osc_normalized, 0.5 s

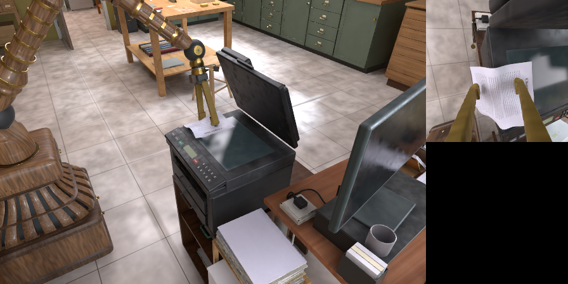R 871 -404 839, 1 -31 -95, 1 -95 31, 110. Camera 311 -1480 1585, 38 71 -59, 87 -49 -3

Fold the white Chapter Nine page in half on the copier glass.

[0.008, -0.020, -0.021, -0.140, 0.003, -0.004, -0.37]
